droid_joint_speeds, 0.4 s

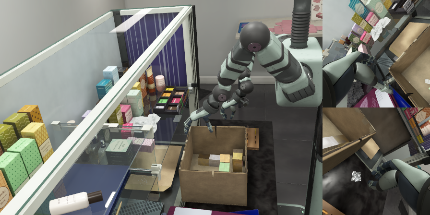R joints 83 58 51 135 27 65 -46, 353 -206 181, -1 -1 -100, 100 0 -1, 17, tips 13 25 104, 18 54 105, 3 54 105, -10 55 102. L joints 152 27 14 137 26 22 -9, 436 224 369, 1 1 -100, -100 -1 -1, 81, tips 13 10 103, 18 -89 104, 3 -89 105, -11 -90 102. Torso joints 825. Base. Camera 221 1354 1093, 27 -84 -46, -96 -25 -11

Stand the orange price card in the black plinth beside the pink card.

[0.01, -0.20, -0.82, 0.02, -1.75, 0.19, -1.15, 0.78, 0.000, 0.000, 0.000, 0.000, 0.000, 0.000, 0.000, 0.000, 0.000, 0.000, 0.000, 0.000, 0.00, 0.00, 0.00, 0.00, 0.00, 0.00, 0.00, 0.00, 0.000, 0.000, 0.000, 0.000, 0.000, 0.000, 0.000, 0.000, 0.000, 0.000, 0.000, 0.000, 0.000, 0.000, 0.000, 0.000]
